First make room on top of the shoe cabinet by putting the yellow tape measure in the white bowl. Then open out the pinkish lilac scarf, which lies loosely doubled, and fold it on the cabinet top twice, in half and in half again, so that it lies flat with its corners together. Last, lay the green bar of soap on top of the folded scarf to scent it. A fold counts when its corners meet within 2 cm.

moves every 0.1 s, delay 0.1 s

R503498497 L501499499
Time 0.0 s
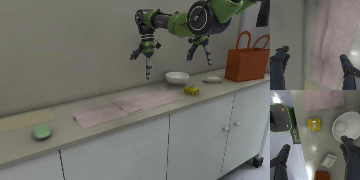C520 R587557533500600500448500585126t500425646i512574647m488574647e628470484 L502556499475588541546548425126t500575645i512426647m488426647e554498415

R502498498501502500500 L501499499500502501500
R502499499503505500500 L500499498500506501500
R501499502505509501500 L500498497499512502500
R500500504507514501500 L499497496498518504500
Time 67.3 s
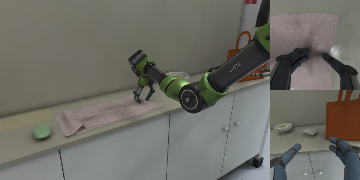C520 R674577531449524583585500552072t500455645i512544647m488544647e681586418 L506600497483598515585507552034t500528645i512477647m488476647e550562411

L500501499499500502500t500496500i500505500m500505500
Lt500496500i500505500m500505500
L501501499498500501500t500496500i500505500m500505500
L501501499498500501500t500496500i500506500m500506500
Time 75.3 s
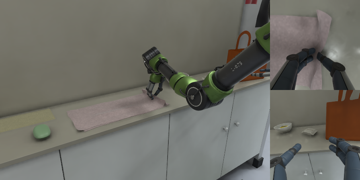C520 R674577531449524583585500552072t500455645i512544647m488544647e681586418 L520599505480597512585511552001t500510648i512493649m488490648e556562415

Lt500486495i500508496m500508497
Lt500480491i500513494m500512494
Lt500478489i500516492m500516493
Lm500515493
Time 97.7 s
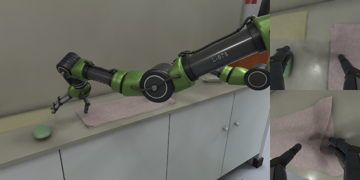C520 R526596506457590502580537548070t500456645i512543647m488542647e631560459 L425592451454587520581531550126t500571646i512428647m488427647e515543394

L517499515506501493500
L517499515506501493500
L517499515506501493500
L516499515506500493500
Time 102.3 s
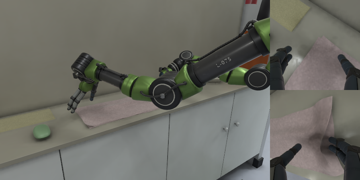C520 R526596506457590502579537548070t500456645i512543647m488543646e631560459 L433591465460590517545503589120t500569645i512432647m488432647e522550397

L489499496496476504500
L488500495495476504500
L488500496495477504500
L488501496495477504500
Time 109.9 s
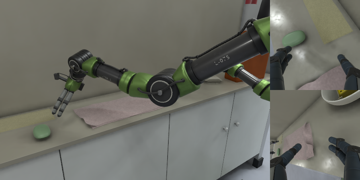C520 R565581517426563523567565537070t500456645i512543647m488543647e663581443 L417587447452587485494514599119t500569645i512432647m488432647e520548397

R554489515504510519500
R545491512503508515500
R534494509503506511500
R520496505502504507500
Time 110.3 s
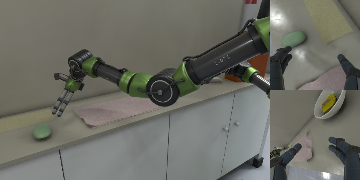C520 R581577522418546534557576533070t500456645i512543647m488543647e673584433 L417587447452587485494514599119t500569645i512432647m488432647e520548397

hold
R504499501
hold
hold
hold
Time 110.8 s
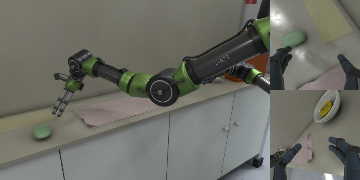C520 R585577523417542537554577533070t500456645i512543647m488543647e675585431 L417587447452587485494514599119t500569645i512432647m488432647e520548397

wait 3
R502499500
hold
hold
L507496502500503499500t500491500i500508500m500508500
L514494506500507499500t500488500i500512500m500511500
L525491512501512497500t500488500i500512500m500511500
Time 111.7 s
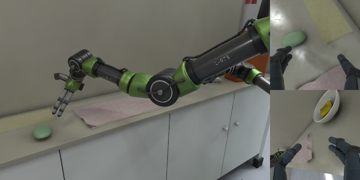C520 R585577523417542537554577533070t500456645i512543647m488543647e675585431 L417587448452587485495514599116t500567645i512434647m488433647e520548397

L534489516501517496500t500488500i500512500m500510500
L541486520502520495500t500488500i500512500m500511500
L544485522502522495500t500488500i500512500m500511500
R501500499 L546485522502522494500t500488500i500512500m500511500
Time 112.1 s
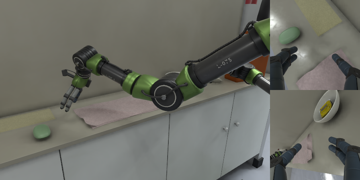C520 R585577523417542537554577533070t500456645i512543647m488543647e675585431 L427584452454588494511513599086t500552646i512449647m488447647e524552396

L546485522502523494500t500488500i500512500m500511500
L547486523501523494500t500488500i500512500m500511500
L548487525501523494500t500488500i500512500m500512500
L552491528500522494500t500489500i500512500m500512500
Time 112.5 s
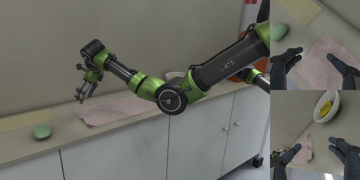C520 R585577523417542537554577533070t500456645i512543647m488543647e675585431 L441579460459591507537509593059t500537646i512463647m488460647e527555397

L555494530500521494500t500495500i500505500m500512500
L558497533499521494500t500495500i500505500m500506500
L558498533499521494500t500499500i500501500m500501500
L559499534499521494500t500494499i500505499m500503499
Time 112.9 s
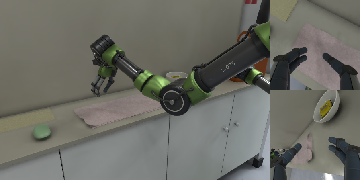C520 R585577523417542537554577533070t500456645i512543647m488543647e675585431 L459577470468593516558507581039t500528646i512472647m488473647e532557400

L559499534499520494500t500499500i500501500m500501500
L559499534499520494500i500501500m500502500
L559499534499519495500m500501500
L559501534499516495500
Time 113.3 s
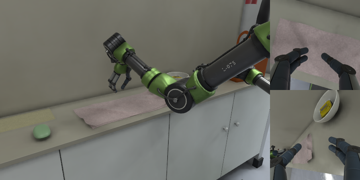C520 R585577523417542537554577533070t500456645i512543647m488543647e675585431 L478577481478595521576503565034t500525645i512475646m488474647e537558405

L558502534498511496500
L558504535498507496500
L558505535497503497500
L559507535497501497500
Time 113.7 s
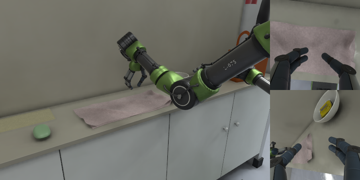C520 R585577523417542537554577533070t500456645i512543647m488543647e675585431 L497578493485597522585501553034t500526646i512475647m488475647e543558411

L559507535496500497500
L557507534496500497500
L554505533497500498500
L545505527498500498500
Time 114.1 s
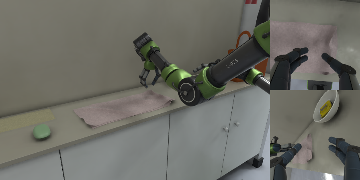C520 R585577523417542537554578533070t500456645i512543647m488543647e675585431 L516581504489598517585500552034t500526646i512475647m488475647e551558417

L534503520
L520501511499500499500
L510500505
hold
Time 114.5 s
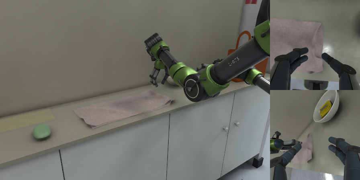C520 R585577523417542537554578533070t500456645i512543647m488543647e675585431 L529582512490598515585500552034t500526646i512475647m488475647e556557421

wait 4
L500499498
L499500498
hold
hold
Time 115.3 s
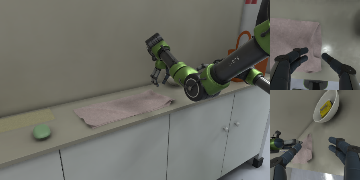C520 R585577523417542537554578533070t500456645i512543647m488543647e675585431 L530582512491598515585500552034t500526646i512475647m488475647e556556422

hold
L501506499499500500500i500501500m500501500
L502514499498500501500
L503525499496500502500
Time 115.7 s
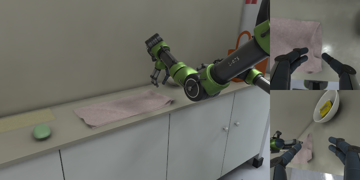C520 R585577523417542537554578533070t500456645i512543647m488543647e675585431 L530583512491599514585501552034t500526646i512475647m488475647e556556422

L504531500496500502500
L503531500497500502500
L502528499498500501500
L501523498499500501500
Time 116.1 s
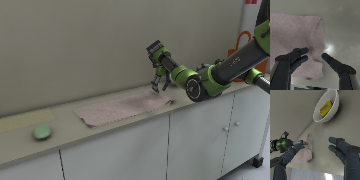C520 R585577523417542537554578533070t500456645i512543647m488543647e675585431 L530593512489599510585505552033t500526646i512476646m488475647e558557422

L500518498
L500513499
L500509499
hold
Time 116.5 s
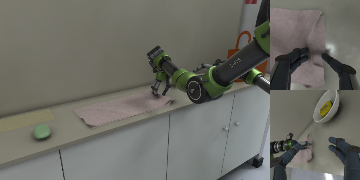C520 R585577523417542537554578533070t500456645i512543647m488543647e675585431 L530599512488599509585505552033t500526646i512476646m488475647e558558421

hold
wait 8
Lt500496500i500503500m500504500
L501499499t500495500i500505500m500505500
L501498499t500495500m500505500
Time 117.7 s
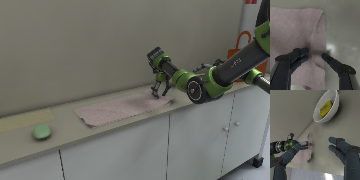C520 R585577523417542537554578533070t500456645i512543647m488543647e675585431 L530600512488599509585505552031t500524646i512476647m488477647e558559421

L501497500t500495500i500505500m500505500
L501497500t500494500i500505500m500505500
L502497500500500501500t500495500i500505500m500505500
Lt500495500i500505500m500505500
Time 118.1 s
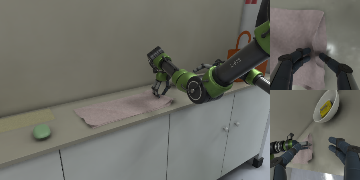C520 R585577523417542537554578533070t500456645i512543647m488543647e675585431 L531600512488599509585505552019t500518646i512482647m488482647e558559421

L502499500499500501500t500495500i500505500m500505500
L501499500499500501500t500495500i500505500m500505500
L501499500t500495500i500505500m500505500
L502499500499500501500t500494500i500505500m500506500
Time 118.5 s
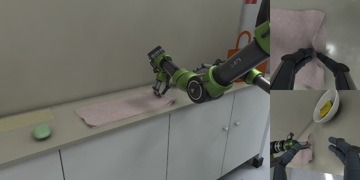C520 R585577523417542537554578533070t500456645i512543647m488543647e675585431 L531599513487599508585507552009t500513646i512487647m488487647e559558421

Lt500494500i500506500m500506500
L502498500500500501500t500494500i500506500m500506500
L501497499500500501500t500493499i500507499m500507499
L501493499t500498499i500508499m500508499
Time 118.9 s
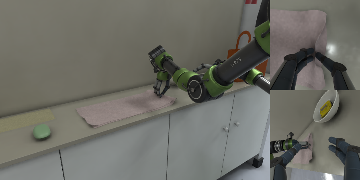C520 R585577523417542537554578533070t500456645i512543647m488543647e675585431 L531599513486599508585508552002t500509647i512490648m488490648e559558422

L501487499i500504498m500509498
L499482499501500499500t500493497i500506497m500507497
L497478497502500497500t500485494i500510495m500510495
L494477495504500494500t500480491i500515494m500513493
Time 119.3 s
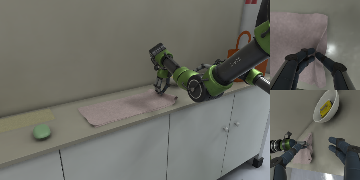C520 R585577523417542537554578533070t500456645i512543647m488543647e675585431 L531595513486599508585508552000t500509647i512491648m488493648e559558422

L492476493505500491500t500479490i500516493m500515492
L491478493505500491500
L491481494505500492500
L495488496504500494500
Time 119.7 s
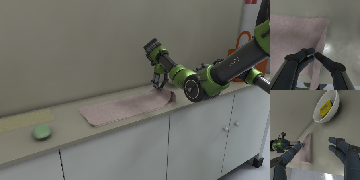C520 R585577523417542537554578533070t500456645i512543647m488543647e675585431 L529588511495599513585498552000t500508646i512491648m488492648e556557421

hold
hold
hold
L500499499
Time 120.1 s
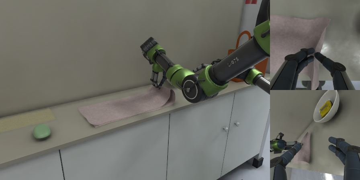C520 R585577523417542537554578533070t500456645i512543647m488543647e675585431 L528586511499599516585493552000t500508646i512490648m488492648e554557420

hold
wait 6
L496495496502500501500
L490490492504500502500
L481482485508499503500
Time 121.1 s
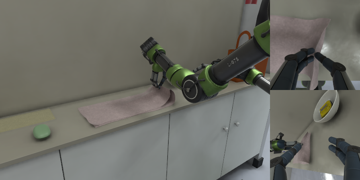C520 R585577523417542537554578533070t500456645i512543647m488543647e675585431 L528585511498599516585493552000t500508646i512490648m488492648e554557420

L473475480511499504500
L466472475512499504500
L461473472511499504500
L456477470508499502500
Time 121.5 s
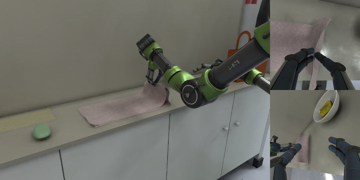C520 R585577523417542537554578533070t500456645i512543647m488543647e675585431 L520579506494596527585491552000t500508646i512490648m488492648e551560415

L453481469
L450484468503500499500
L449486467
L449490466501500499500
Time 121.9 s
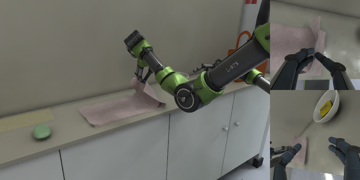C520 R585577523417542537554578533070t500456645i512543647m488543647e675585431 L505572496493594534585488552000t500508646i512490648m488492648e544560410

R501499499 L449493466
L449496466
L449499466
L451501467
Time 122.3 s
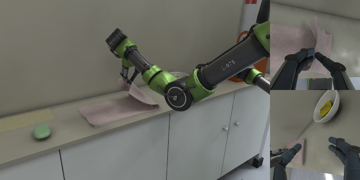C520 R585577523417542537554578533070t500456645i512543647m488543647e675585431 L487570485494594535585487552000t500508646i512490648m488492648e535556406

L453504469500500500500
L457506472
L461509474
L465511477
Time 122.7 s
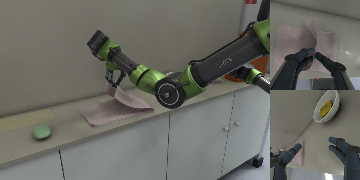C520 R585577523417542537554577533070t500456645i512543647m488543647e675585431 L471571475494594535585486551000t500508646i512490648m488492648e527552401

L467513478
L468513479
L470513480
L476510483
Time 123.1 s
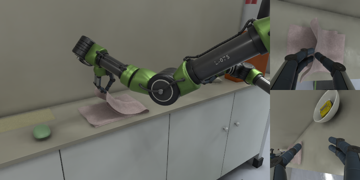C520 R585577523417542537554577533070t500456645i512543647m488543647e675585431 L460575468494594535585486551000t500508646i512490648m488492648e520547398

L483507487
L490504492
L496501496
hold
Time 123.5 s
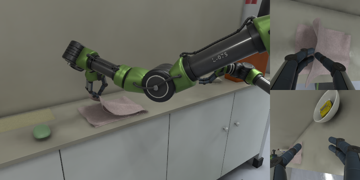C520 R585577523417542537554577533070t500456645i512543647m488543647e675585431 L452578464494594535585486551000t500508646i512490648m488492648e517544396

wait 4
L502499500
hold
L503498500
L502498500
hold
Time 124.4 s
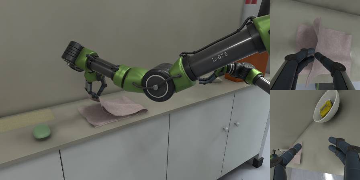C520 R585577523417542537554577533070t500456645i512543647m488543647e675585431 L452579464494594535585486552000t500508646i512490648m488492648e516544396

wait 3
L500501498
L497504497501500499500
L493509495
L490512493501500498500
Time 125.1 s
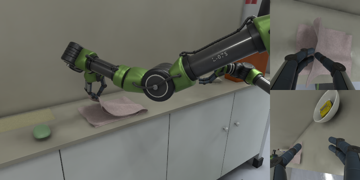C520 R585577523417542537554577533070t500456645i512543647m488543647e675585431 L451580463495594535585486551000t500508646i512490648m488492648e516543396

L488515491502500498500
L487516490502500497500
L487517490502500497500
L487515491
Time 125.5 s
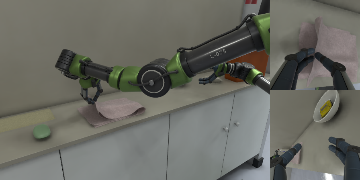C520 R585577523417542537554577533070t500456645i512543647m488543647e675585431 L447585461497593537584482551000t500508646i512490648m488492648e513539395

L490513492501500498500
L493509495
L497504496
hold
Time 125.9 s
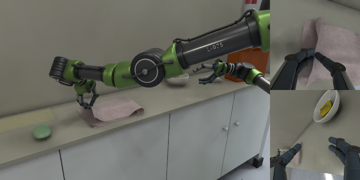C520 R585577523417542537554577533070t500456645i512543647m488543647e675585431 L443590459500593538584479551000t500508646i512490648m488492648e508531394

hold
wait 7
R501502500 L503501499
R501508500e499508502 L503507499e500507500
R501515500e499516502 L503514499e500515501
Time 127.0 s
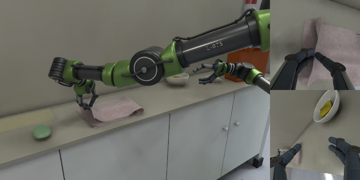C520 R585577523417542537554577533070t500456645i512543647m488543647e675585431 L443590458500593538584480551000t500508646i512490648m488492648e507530394

R501519499e499521502 L502518500e499519501
R501516500e499518502 L502515500e499516501
hold
hold
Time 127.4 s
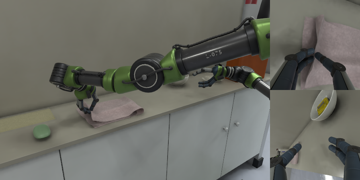C520 R585583523417542537554577533070t500456645i512543647m488543647e675590431 L443595458500593538584480551000t500508646i512490648m488492648e508536394

R502500499
hold
L502499499
hold
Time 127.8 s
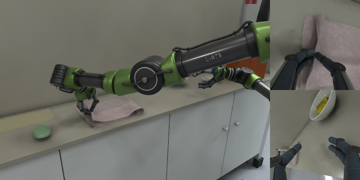C520 R585583523417542537554577533070t500456645i512543647m488543647e675591431 L443596458500593538584480551000t500508646i512490648m488492648e508537394

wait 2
L500499497499500502500
L498500495497500505500
L497501493496500508500
L496501492495500509500t500481490
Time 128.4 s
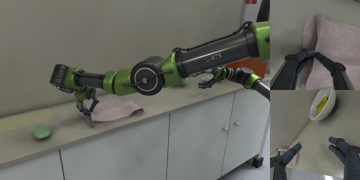C520 R585583523417542537554577533070t500456645i512543647m488543647e675591431 L442597458498593537584482551000t500508646i512490648m488492648e508538394

L497500493495500508500t500489494i500509495m500508495
Lt500506498i500495498m500494498
L500499497498500503500t500517499i500486499m500484499
L500498498498500503500t500520500i500484500m500483500
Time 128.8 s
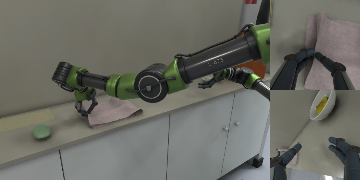C520 R585583523417542537554577533070t500456645i512543647m488543647e675591431 L441597456490594532585492552000t500508645i512490647m488491647e511543394

Lt500515500i500487500
L501498499499500503500t500506500i500494500m500494500
L501498499499500502500
L501499499499500502500
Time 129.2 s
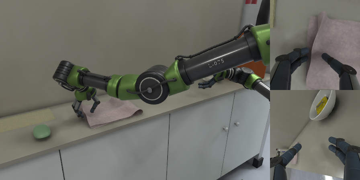C520 R585583523417542537554577533070t500456645i512543647m488543647e675591431 L440597455487594530585495552034t500526645i512475647m488475647e512545394

L501498499498500502500
L501498499498500502500
L501496499498500502500
L500492499
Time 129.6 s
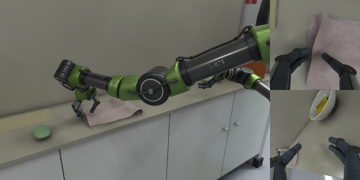C520 R585583523417542537554577533070t500456645i512543647m488543647e675591431 L440597455485595529585498552034t500526645i512475647m488475647e512545394

L501485500498500501500
L502477501497500499500
L508471506496500498500
L512469510495500498500
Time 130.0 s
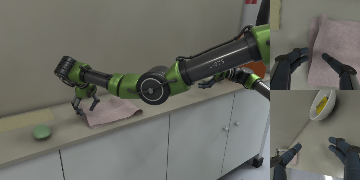C520 R585583523417542537554577533070t500456645i512543647m488543647e675591431 L440593455484595527585500552034t500526645i512475647m488475647e512545395

L515471512496500498500
L515476511496500498500
L511484507
hold
